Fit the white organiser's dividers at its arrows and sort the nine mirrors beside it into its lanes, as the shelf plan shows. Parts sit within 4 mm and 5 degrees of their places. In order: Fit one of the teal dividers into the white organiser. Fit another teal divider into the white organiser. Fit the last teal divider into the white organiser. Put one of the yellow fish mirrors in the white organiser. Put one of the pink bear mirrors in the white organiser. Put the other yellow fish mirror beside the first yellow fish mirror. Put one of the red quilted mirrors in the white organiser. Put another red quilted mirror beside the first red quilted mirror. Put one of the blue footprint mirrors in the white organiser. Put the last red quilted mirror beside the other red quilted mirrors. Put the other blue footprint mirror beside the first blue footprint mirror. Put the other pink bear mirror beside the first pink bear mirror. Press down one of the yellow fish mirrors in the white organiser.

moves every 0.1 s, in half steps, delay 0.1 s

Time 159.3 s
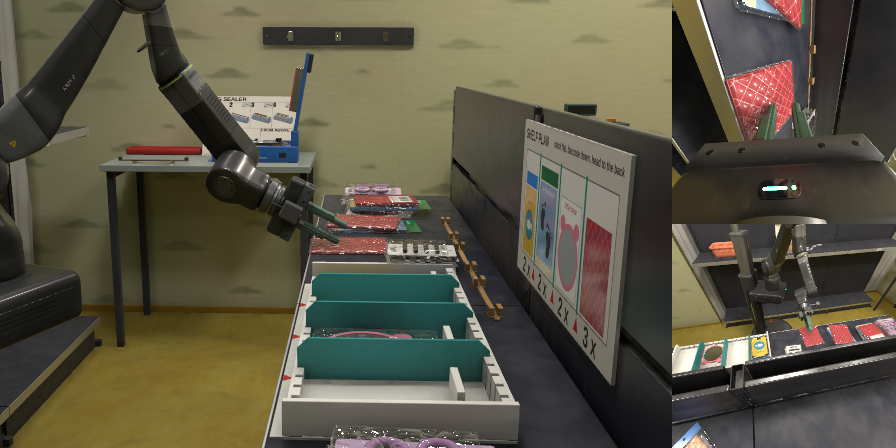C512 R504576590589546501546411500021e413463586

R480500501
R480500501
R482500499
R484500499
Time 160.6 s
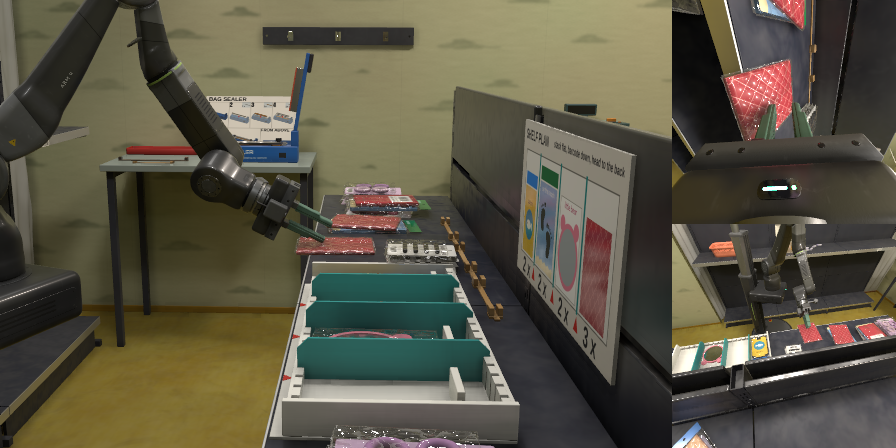C512 R496574589590543501543410500021e411461588

R450496503500500474500
R444498500500500472500
R446496498500500472500
R452500499502500470500
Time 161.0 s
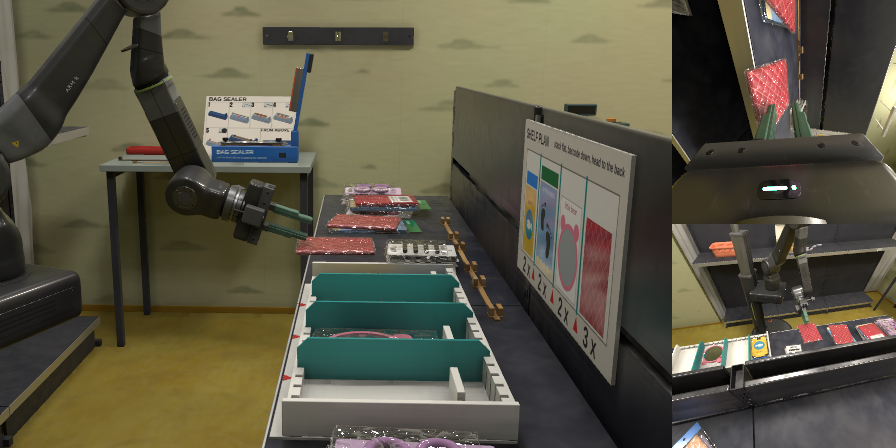C512 R486574589597526501526403501021e413467596

R464506500500500468500
R478514501500500468500
R490522501500500468500
R496526500500500466500
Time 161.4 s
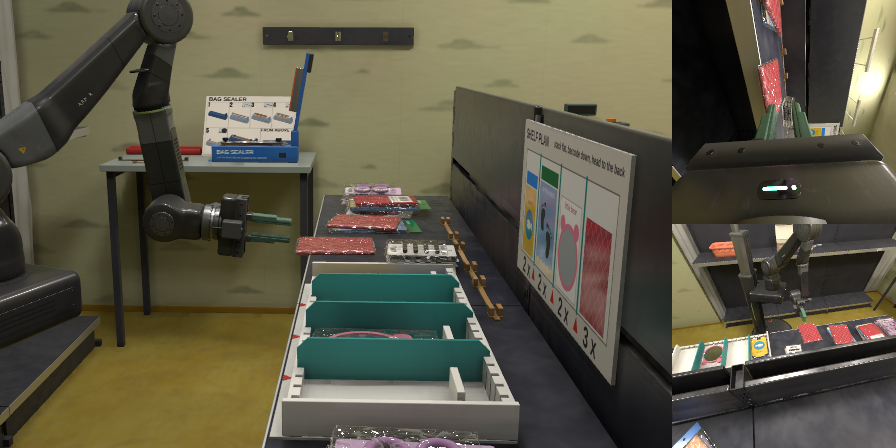C512 R480576589600504501504400500021e423484606

R498526500500500466500
R496522500500500474500
R496516500499500482500
R496508498501500490500
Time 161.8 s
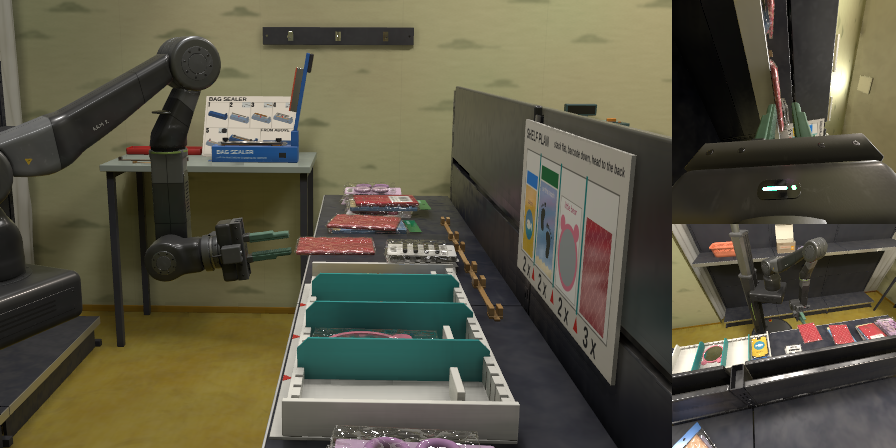C512 R480581590599483502483401500021e431502611

R498502498
hold
hold
R500500500500500502500
R504500500500500506500
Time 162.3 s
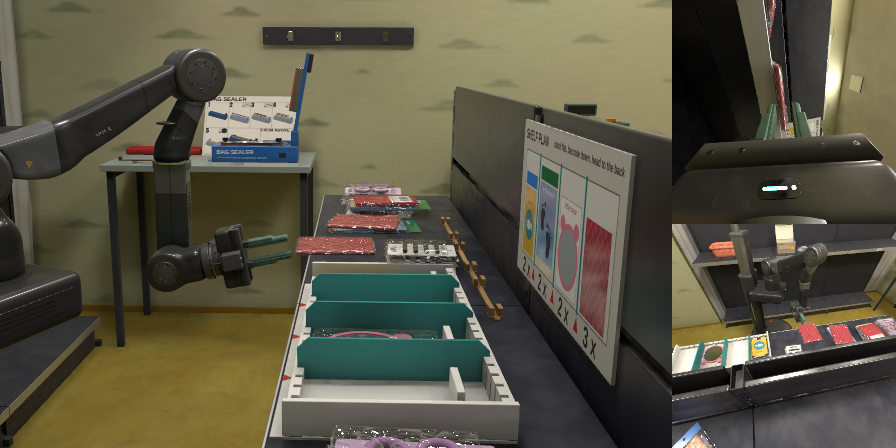C512 R480582590598481502481402500021e432503611

R506498500499500510500
R508496501501500514500
R510496501501500516500
R510498499499502516500
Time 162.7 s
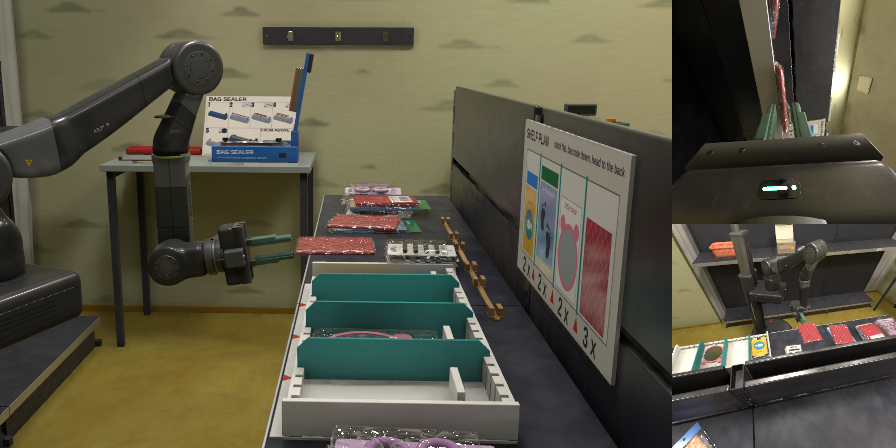C512 R482582590599489502489401499021e430496609

R508498499499502514500
R506496500499500512500
R506496500499500508500
R508496499
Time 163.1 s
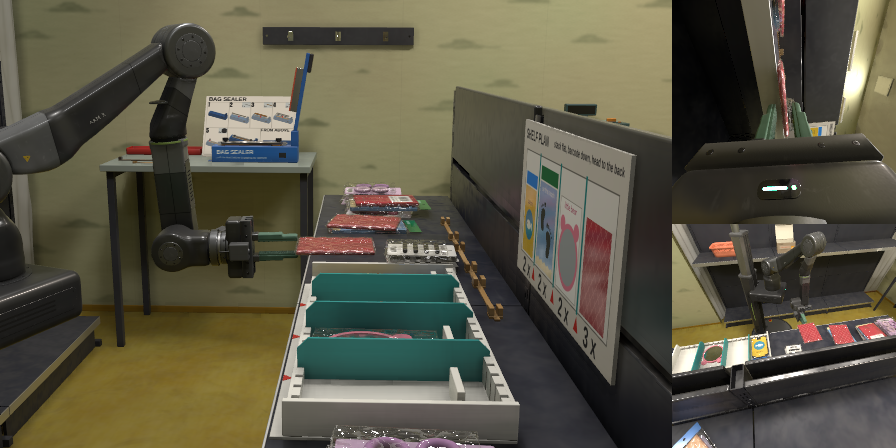C512 R484582590600499501499400500021e427490607

R510498499
R508500499
R508498499
R508498499
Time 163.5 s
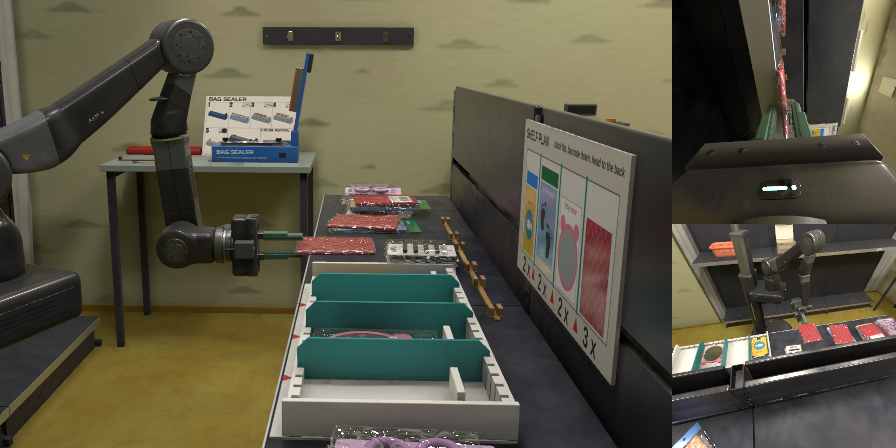C512 R486582590600500501500400500021e428490606

R508498501
R506498500
R504498498
hold
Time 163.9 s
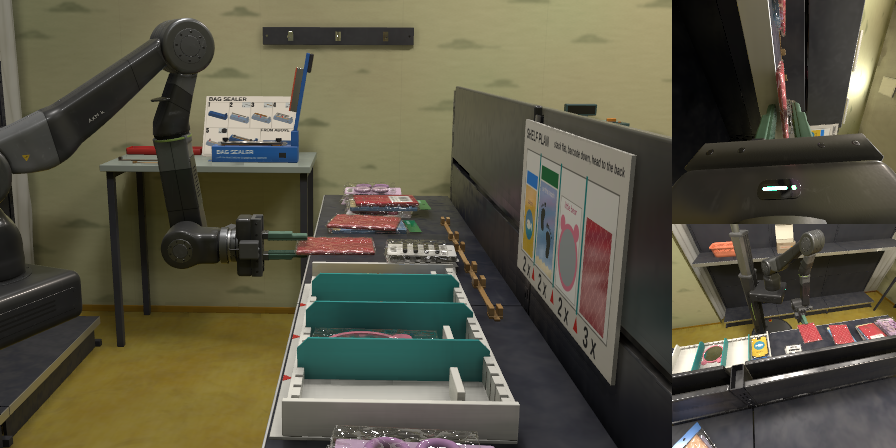C512 R488582590600500501500400500021e428490605

hold
hold
R498498500500500500496
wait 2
R496498500500500500496
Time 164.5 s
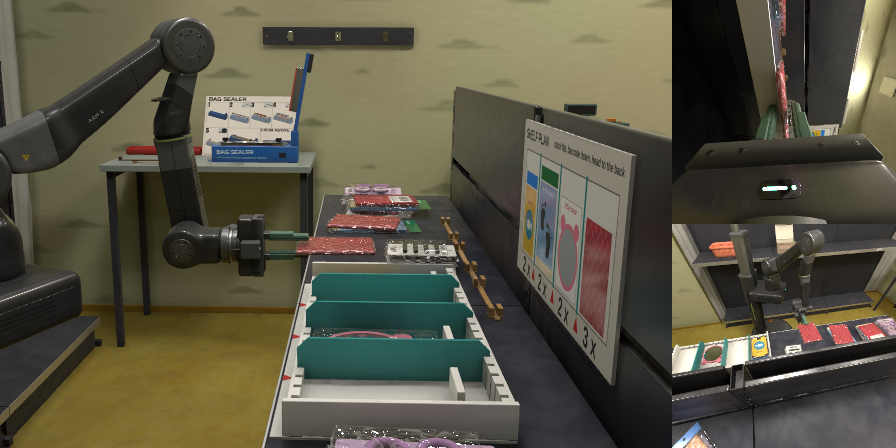C512 R489582590600500501500400500017e428490605

hold
R498498498500500500496
hold
R498496500502500500497
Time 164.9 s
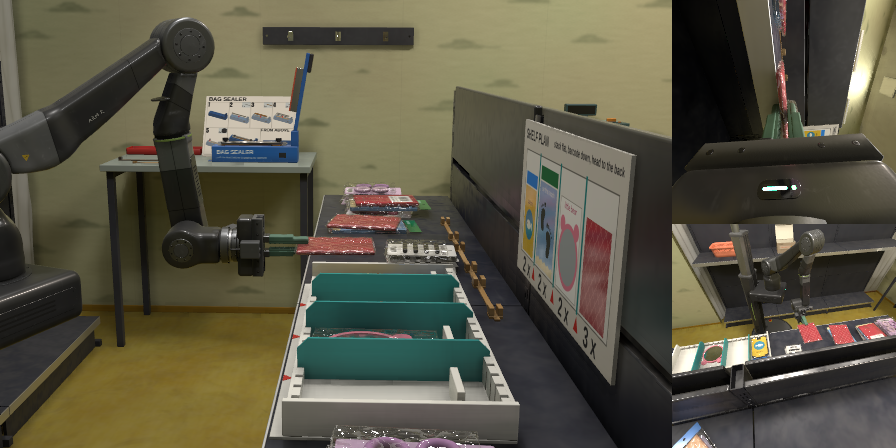C512 R489582590600500501500400501009e428489605

hold
R498498500500500498500
hold
hold
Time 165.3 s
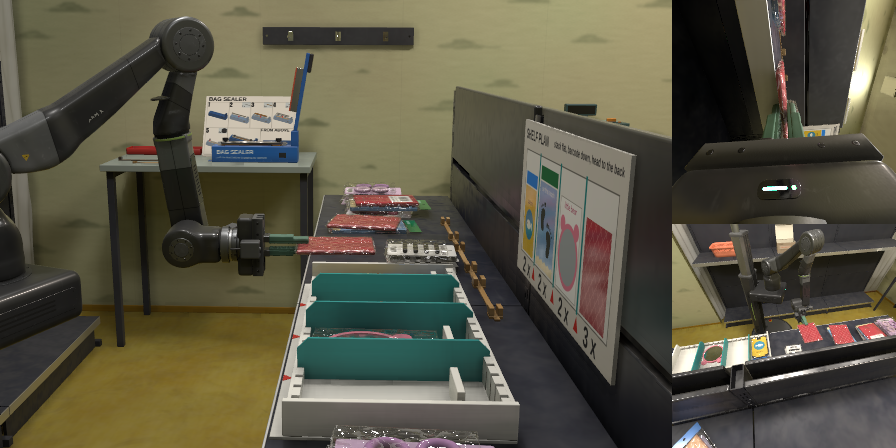C512 R489582590600500501500400500008e428490605

hold
R496490498
R496480498
R496470498
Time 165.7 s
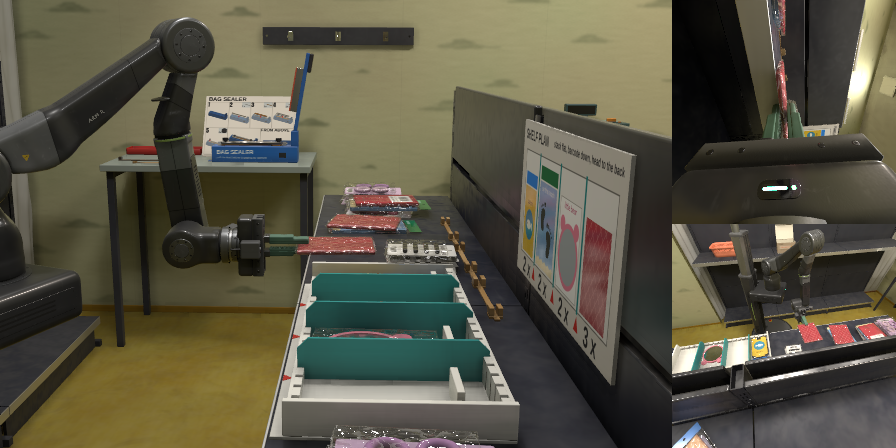C512 R489581590600500501500400500008e427488604

R498462500
R496454500
R494454496
R495456482
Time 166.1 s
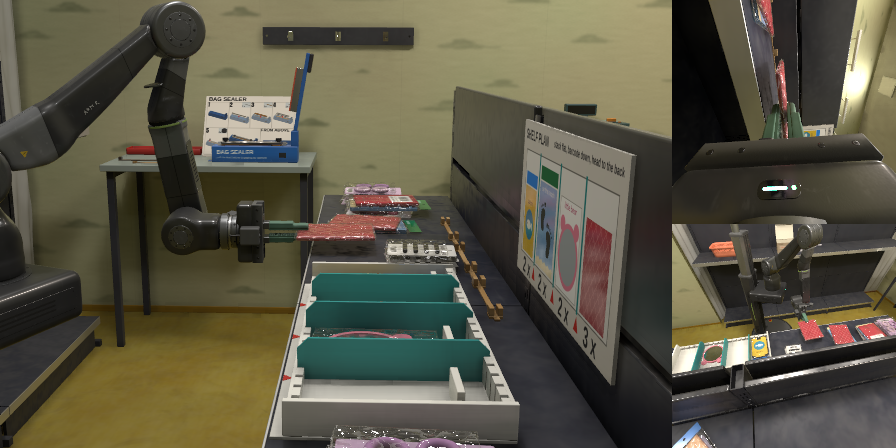C512 R488572590600500501500400500008e422479601

R498460466
R502466440
R503474420
R504480404
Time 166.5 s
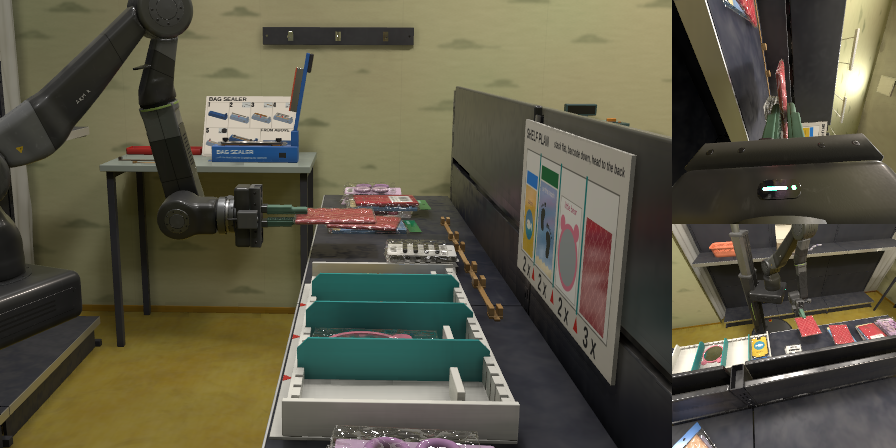C512 R489565580600500501500400500008e422472590

R505484398500502498500
R501488398
R499490402
R497494402
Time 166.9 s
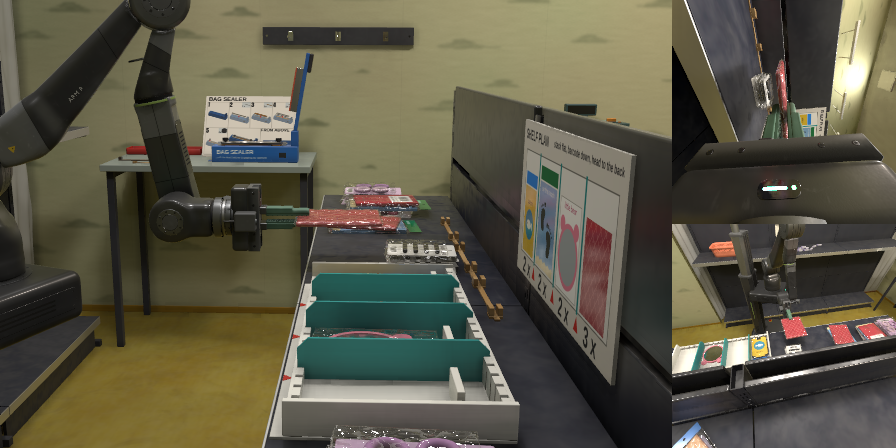C512 R490562559600500500500400500008e426471571

R499496402
R499496402500502500500
R496496404
R494496407
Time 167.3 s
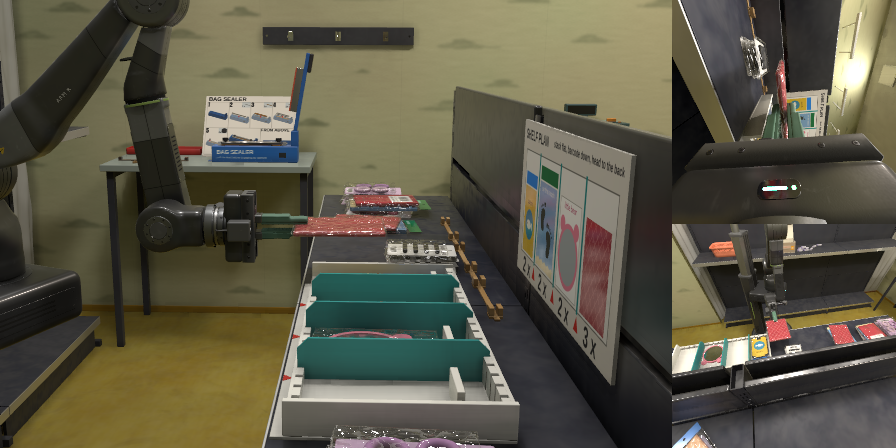C512 R490561537600500500500400500008e427471552

R494496407
R496498404
R499498402
R498498404
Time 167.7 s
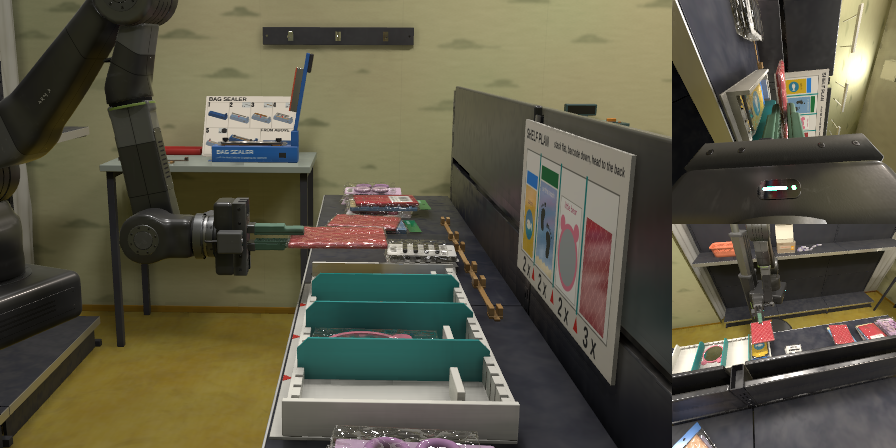C512 R490561516600500500500400500008e424472533

R496498406
R496500404
R497500402
R499500400500502500500
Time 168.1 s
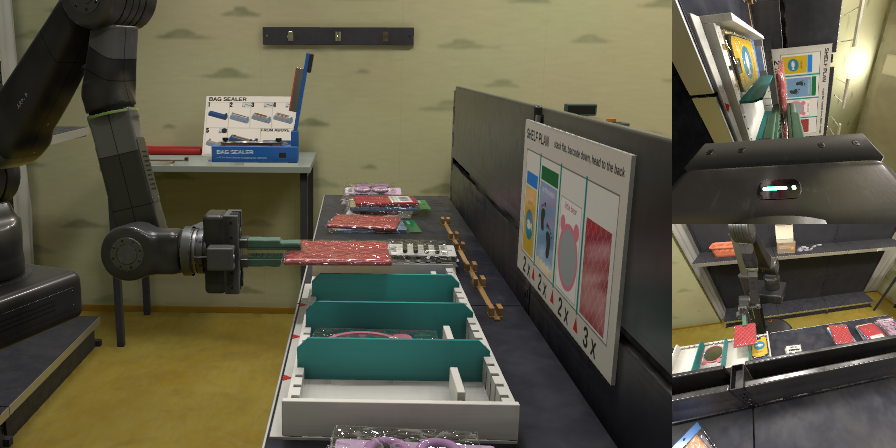C512 R490561495600500500500400500008e419474516

R501502400
R501502402
R501502402
R501498402
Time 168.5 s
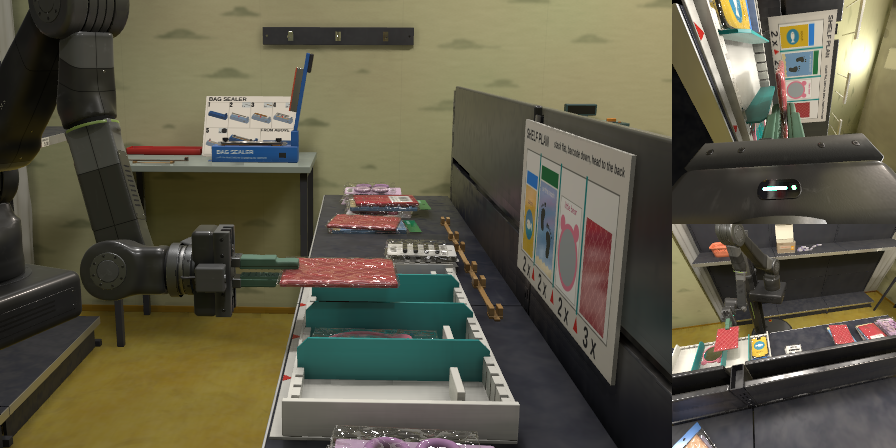C512 R491562473600500499500400500008e413479502

R501494402
R498492404
R496492404500502498500
R494496405
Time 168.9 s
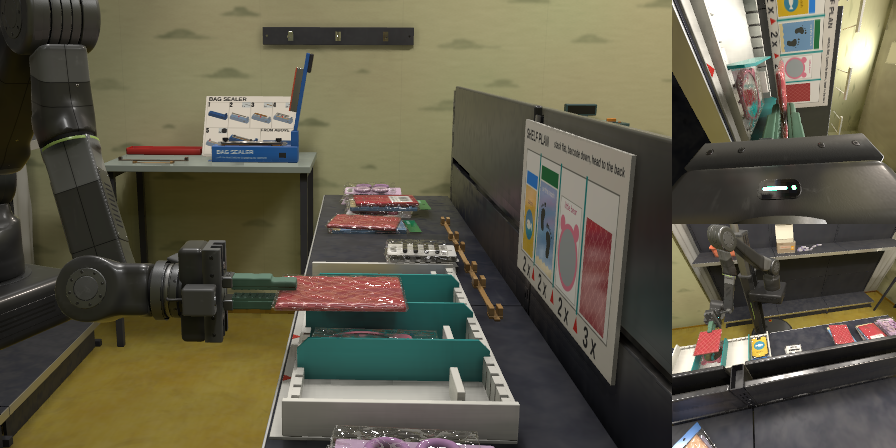C512 R491562451600500499500400500008e408484491

R496498410
R497504424
R496512438
R497516454
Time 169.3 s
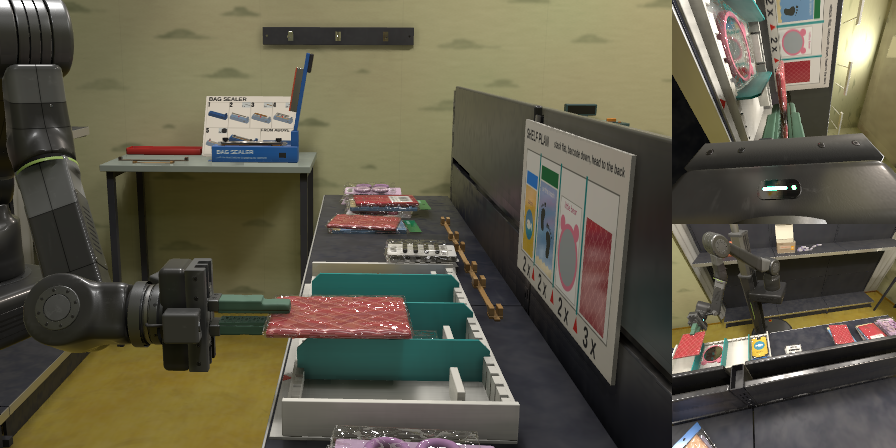C512 R491562432600500499500400500008e404492482

R498516466
R497512480
R497506488
hold
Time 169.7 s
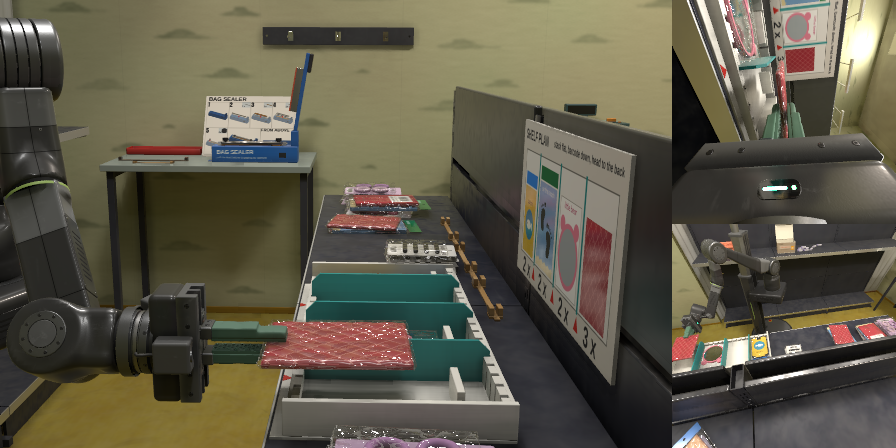C512 R490566425600500498500400499008e404497478

hold
hold
hold
hold
R500498506
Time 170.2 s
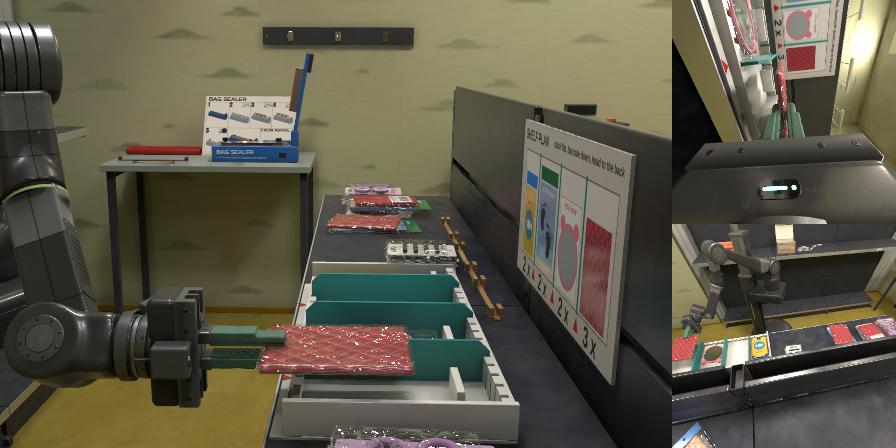C512 R490566424600500498500400499008e404497478

hold
hold
hold
R500502504500500502500
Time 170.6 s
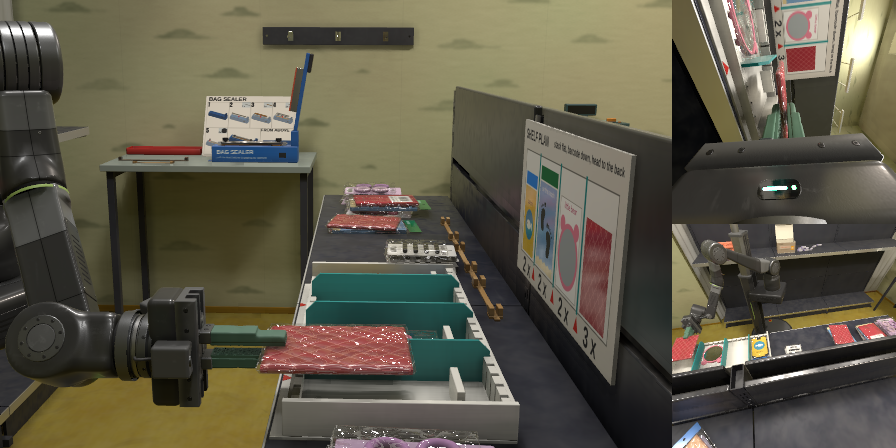C512 R490566425600500498500400499008e404497478

R500508504500500506500
R498516504499500508500
R498522502499500510500
R498526502499500510500
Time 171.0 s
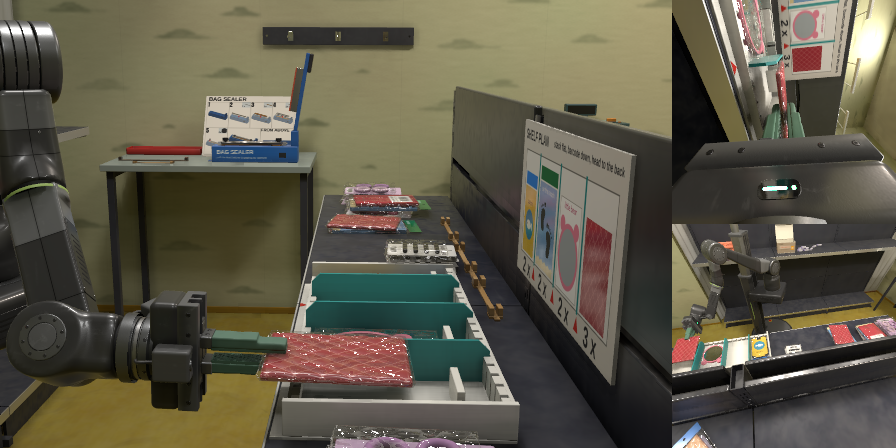C512 R490570425600506498506400500008e404497478

R498524504499500510500
R498520504499500510500
R500514502
R500506502500500502500
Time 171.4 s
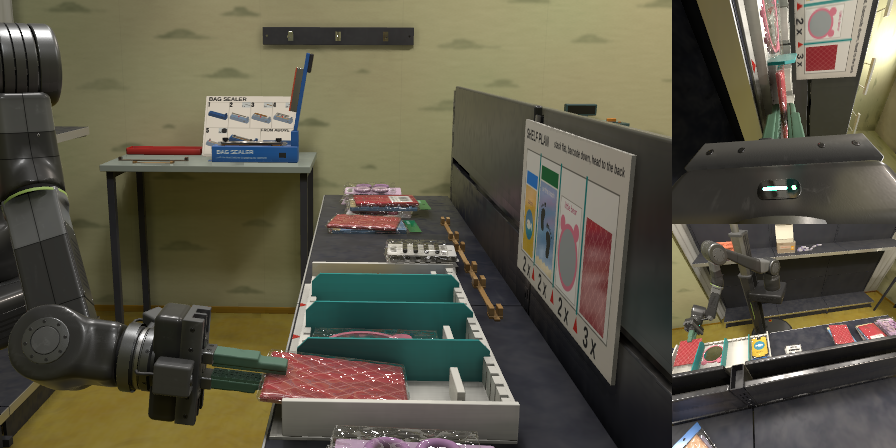C512 R490575425599512498512401500008e404498478

hold
hold
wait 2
R500500502
R500502502
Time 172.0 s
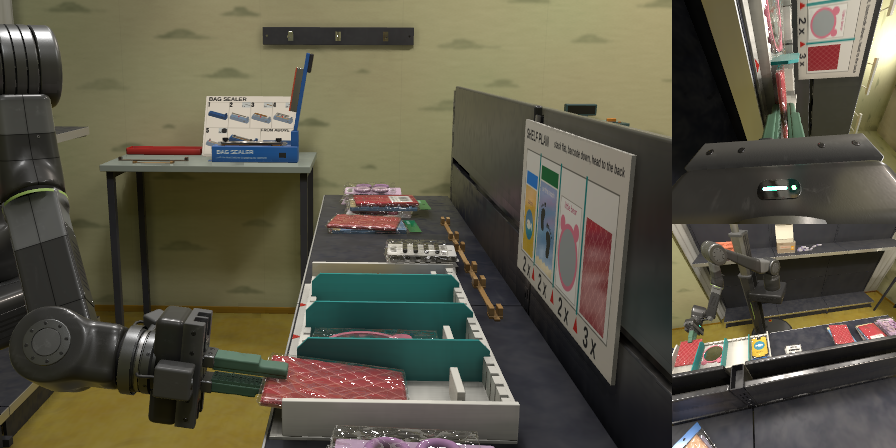C512 R490576425599513498513401500008e404498477

R500502502
R500502502
R498502502
R498502504
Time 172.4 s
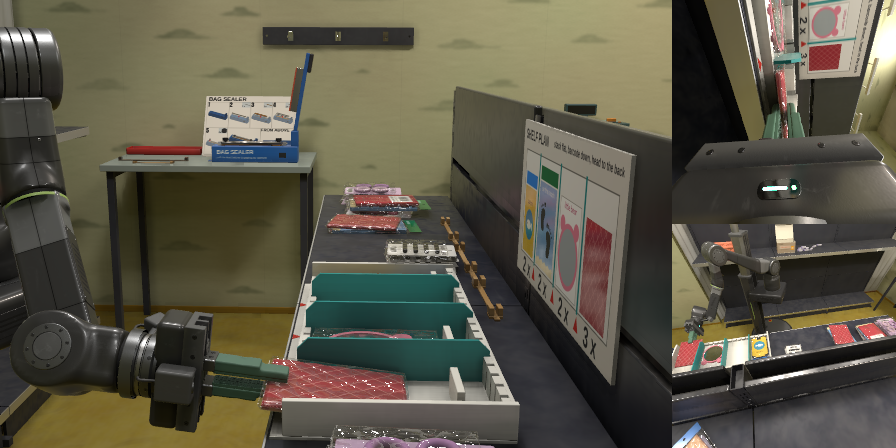C512 R490577425599513498513401500008e404499477

R498504502
R500504502
R500498502
hold
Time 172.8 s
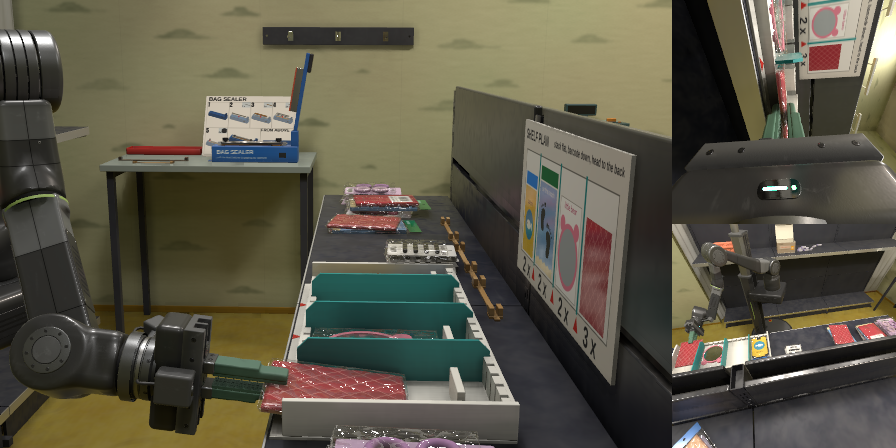C512 R490577425599512498512401500008e404500477

hold
hold
hold
hold
R498498502500500500507
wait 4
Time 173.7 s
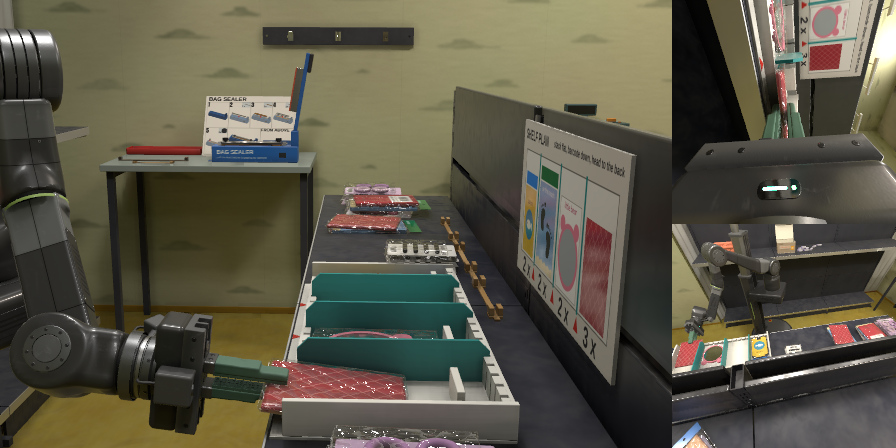C512 R490577425599513498513401500015e404500477

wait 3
R492498503
R484496503
R478496505
R476496504
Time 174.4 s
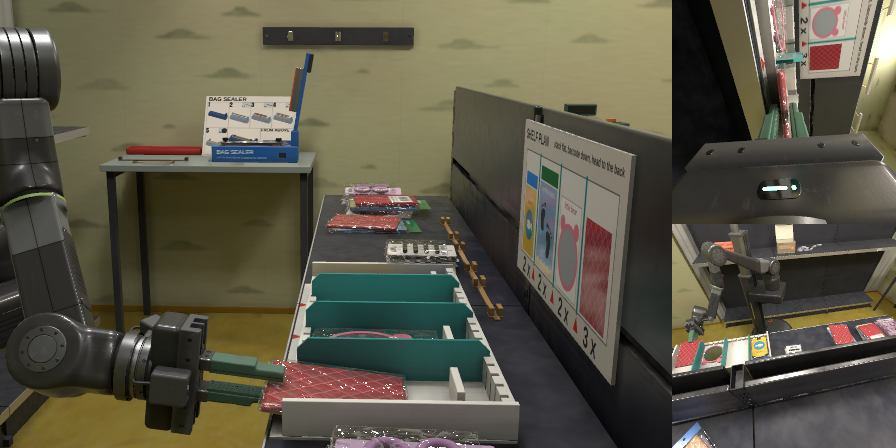C512 R488577425599512498512401500015e403498477

R476494504
R478492503498500500500
R480492503
R484490503
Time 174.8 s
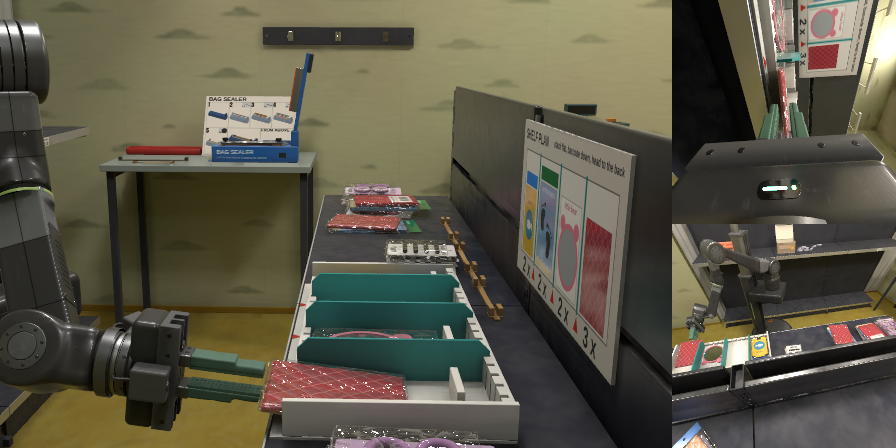C512 R483576425599513498513401500015e400496476

R492488501
R498490502
R500492502
hold
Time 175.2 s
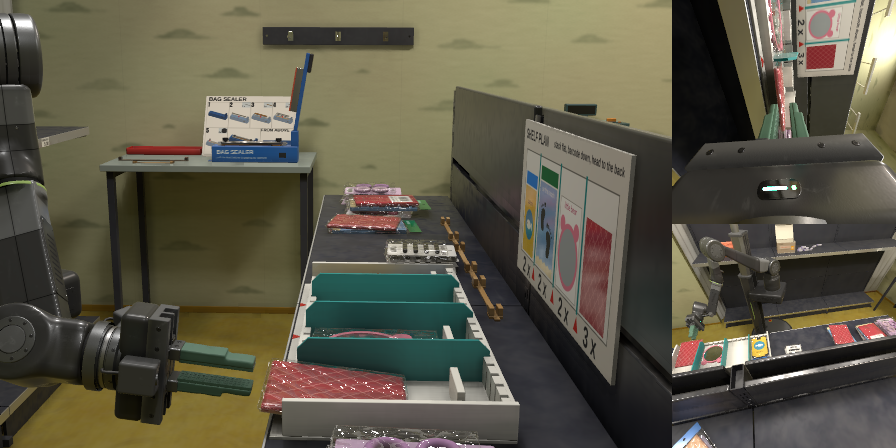C512 R482574425599513498513401500015e399495476

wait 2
R500498502
R504498502
R508498503
R510498503
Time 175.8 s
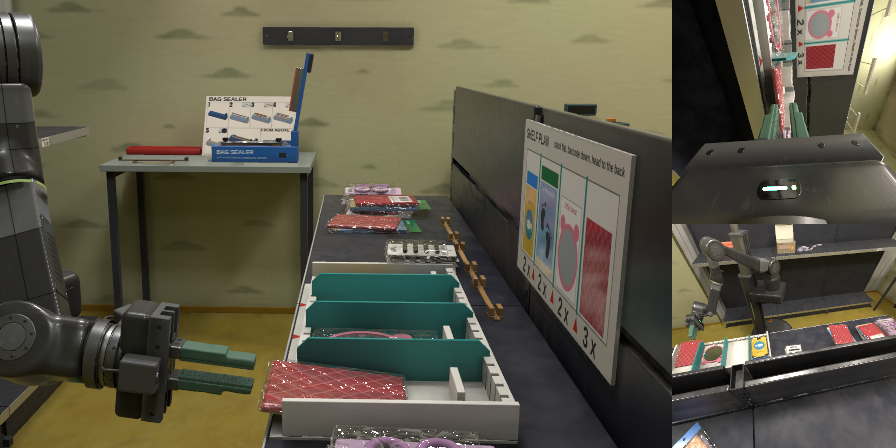C512 R483574425599513498513401500015e400495477

R510498503
R510498503
R510498503
R510498503
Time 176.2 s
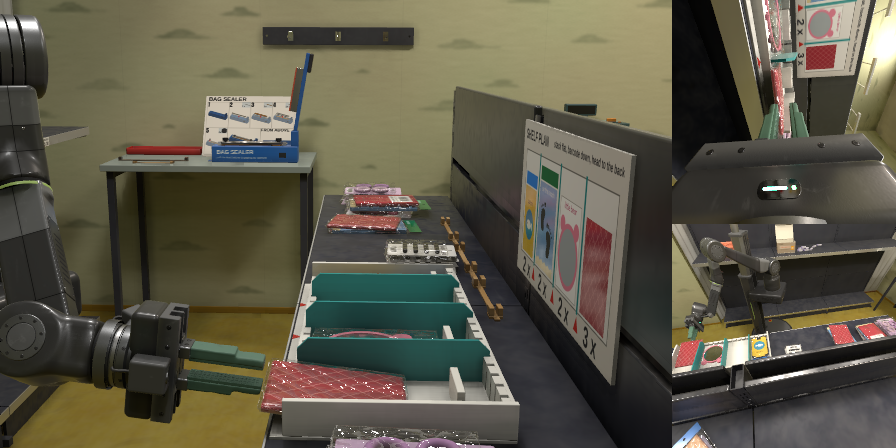C512 R485574425599513498513401500015e401496477

R510498503
R512498501
R512498501
R510498503
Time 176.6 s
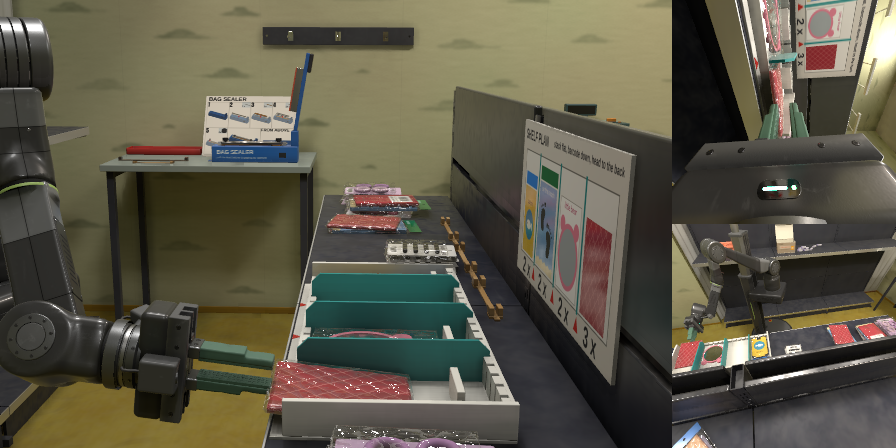C512 R488574425599513498513401500015e402497477

R510498505
R512498503
R512498503
R510498503
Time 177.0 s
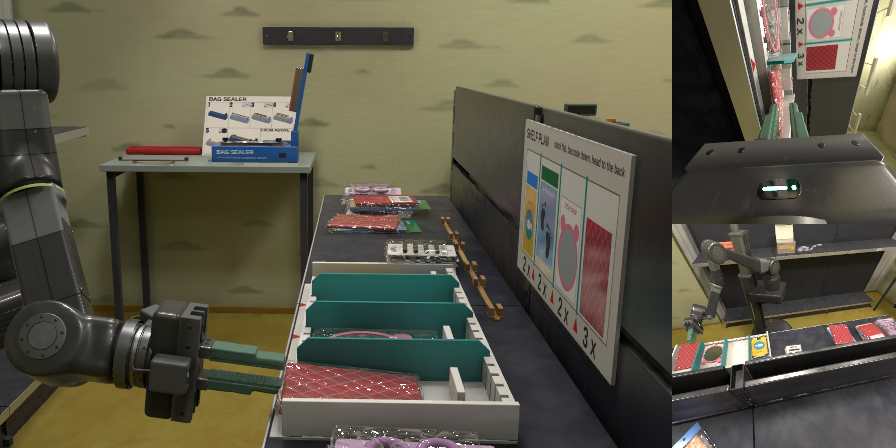C512 R490574425599513498513401500015e404497478

R510498501
R510498501
R510498503
R498498502
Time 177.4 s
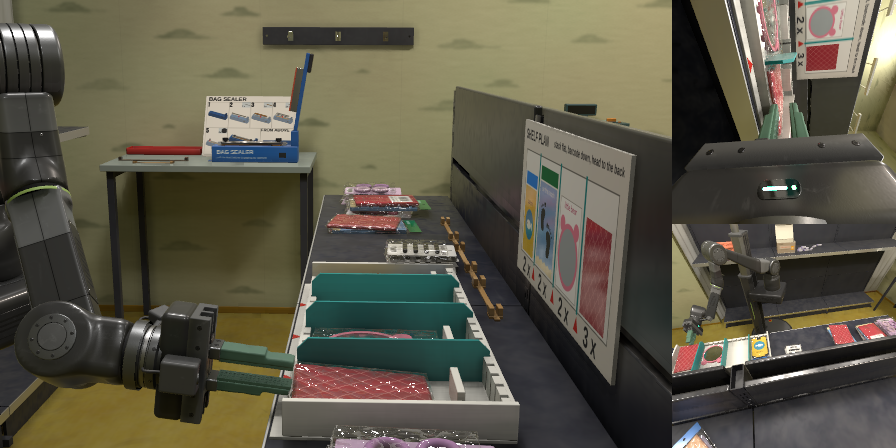C512 R492574425599513498513401500015e405498478

R494498504
hold
hold
hold
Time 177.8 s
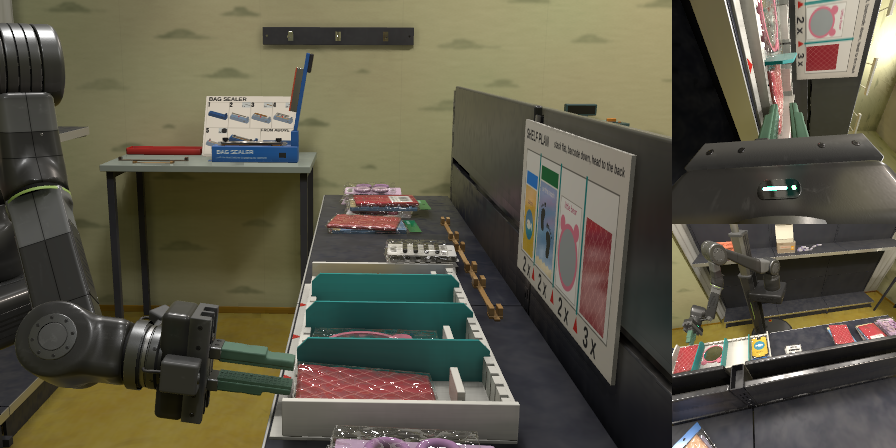C512 R492574425599513498513401500015e405498478

hold
R496494506
R493492510
R493494516
R497498522
R498498524
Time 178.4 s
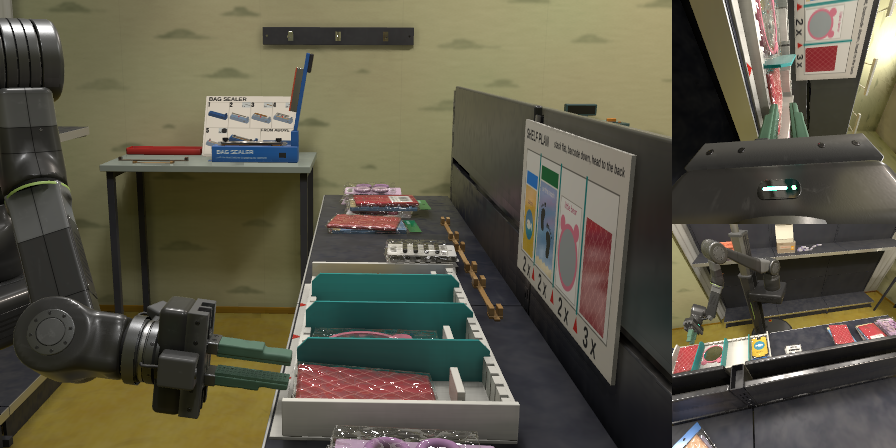C512 R491573427599513498513401500015e404496479

R499498522
R499498520
R501498518
R499498512
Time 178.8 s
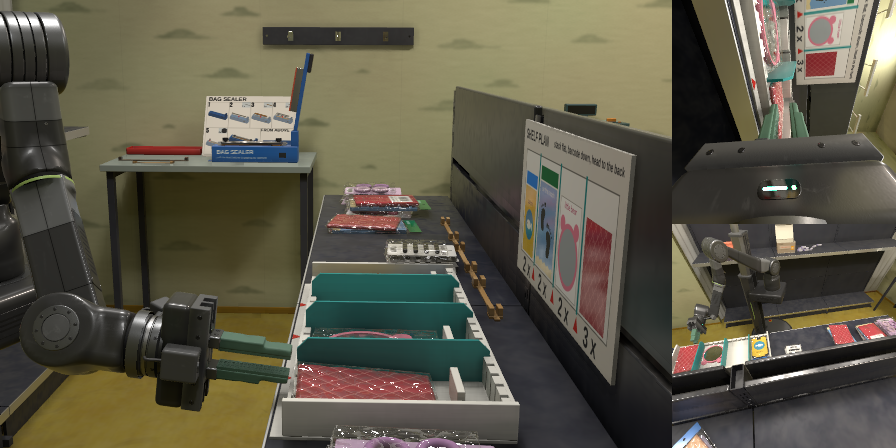C512 R491573431599513498513401500015e405494481

hold
hold
hold
R502498504
R504498502
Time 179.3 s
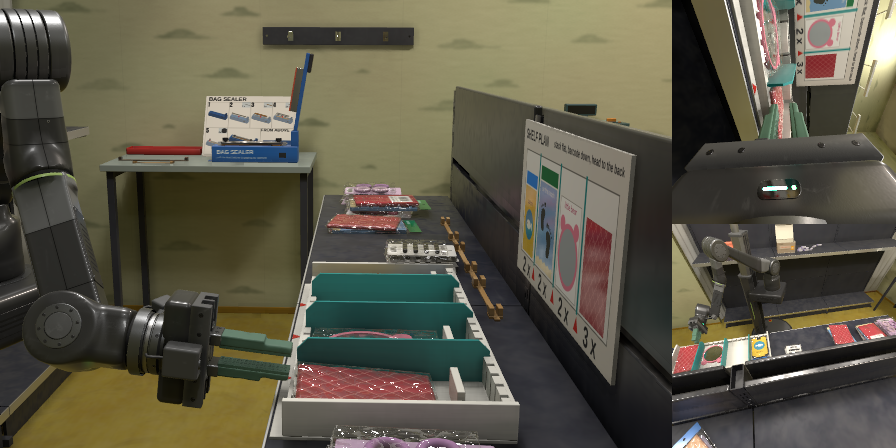C512 R491573432599513498513401500015e405494481

R508498503
R508498503
R508498503
R508498503
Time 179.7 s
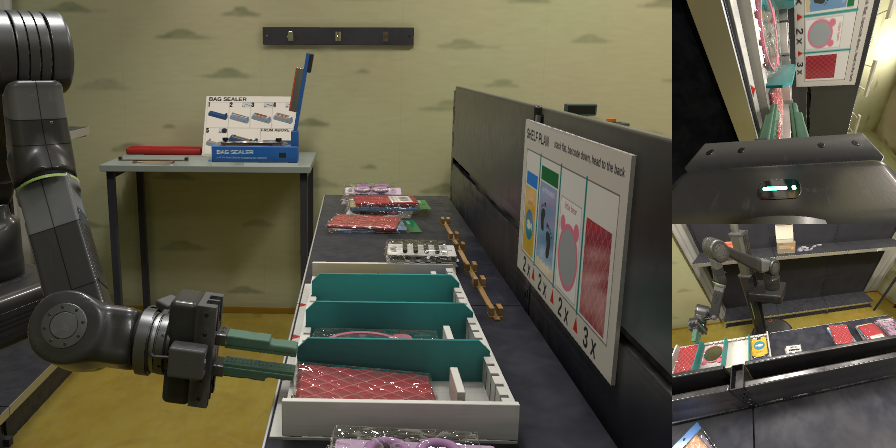C512 R493573432599513498513401500015e406494482

R508500503
R508498503
R508498501
R506498500
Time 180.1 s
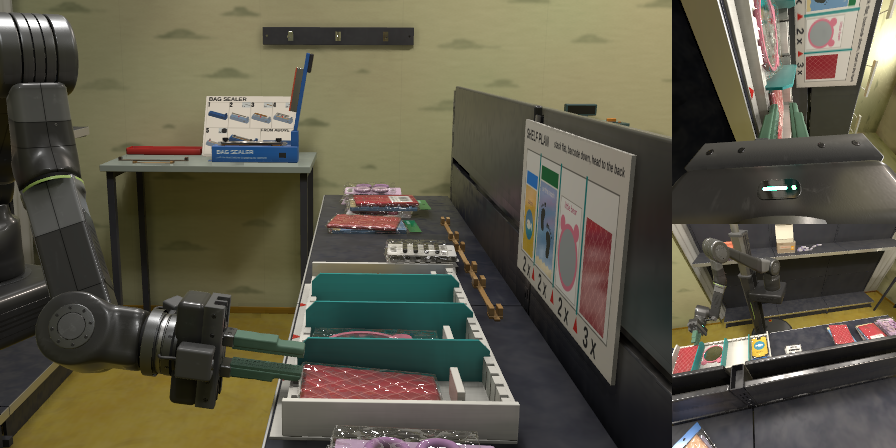C512 R495573432599513498513401500015e407495482

R504498502
hold
hold
hold
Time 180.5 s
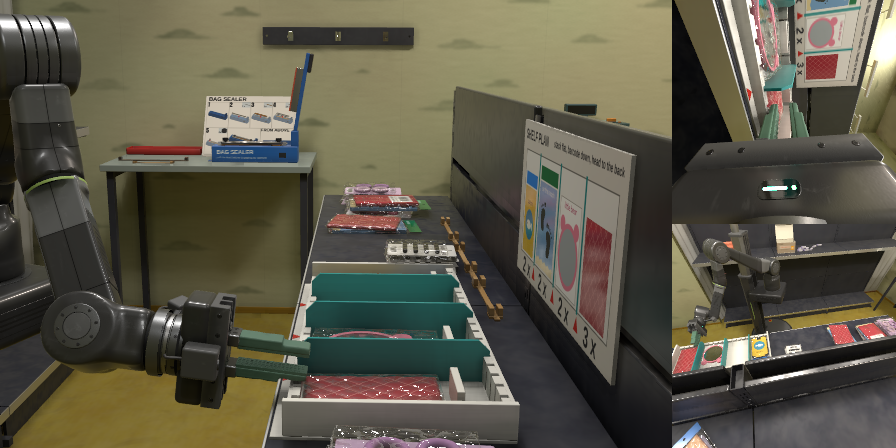C512 R496573432599513498513401500015e408495482

R492494503
R483492507
R473486510
R467484514
R470484532
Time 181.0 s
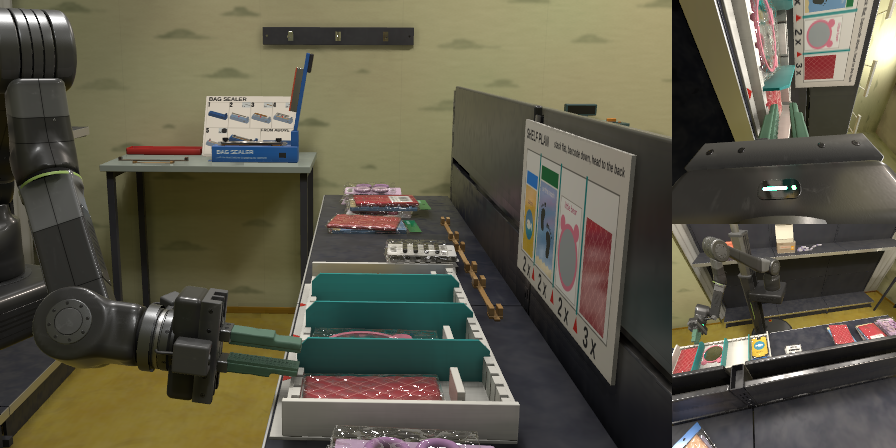C512 R491571433599513498513401500015e405491483

R478484553500500500500
R493486578
R504490592500502502503
R509490599
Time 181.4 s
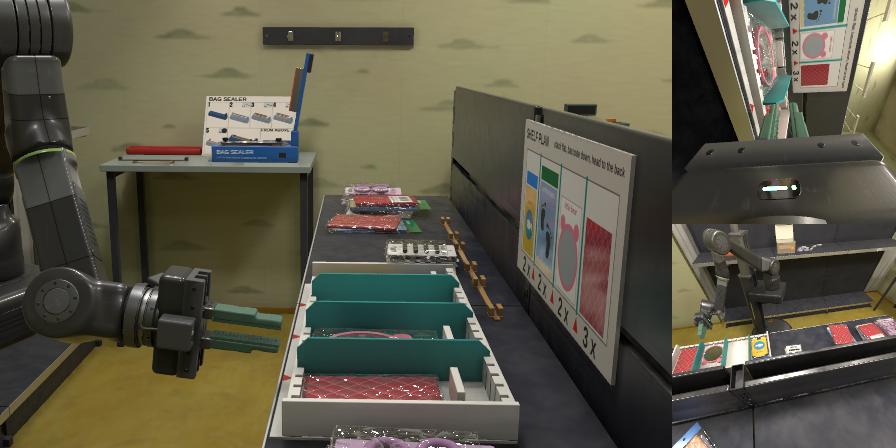C512 R488569445599513497513401500015e406483491

R509490601
R509490603502500502500
R507492607
R505492607
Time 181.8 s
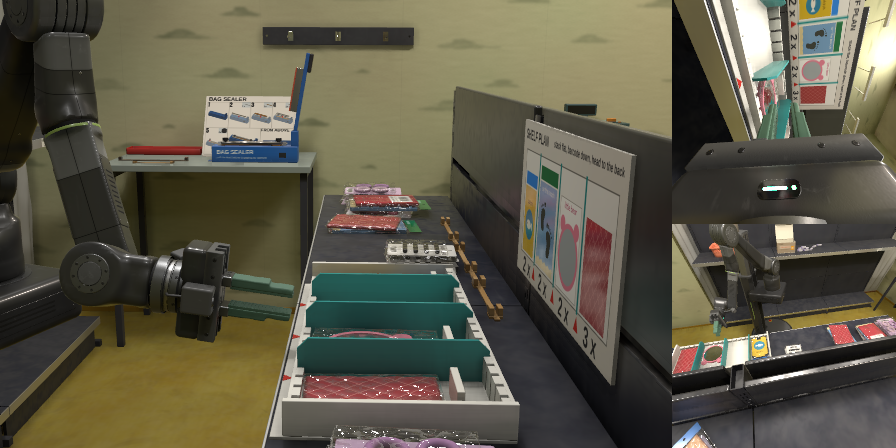C512 R490567467599514497514401499018e412475504

R505494603
R507492603500500502500
R507490605500502502503
R507492605
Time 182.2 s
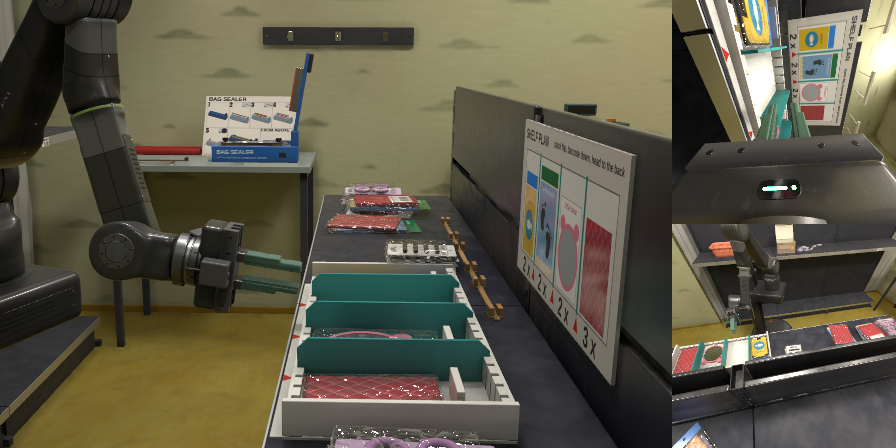C512 R491565489599515496515401499018e417470520

R509494601
R507496599500500502500
R506496597
R505492599
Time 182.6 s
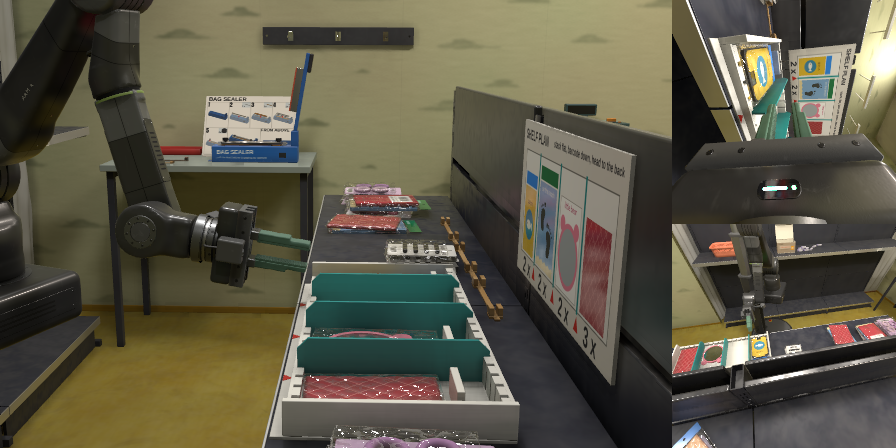C512 R492564511599516495516401499021e420466537

R505490601500500502500
R507490603
R511490603500502504500
R515492603502502506500
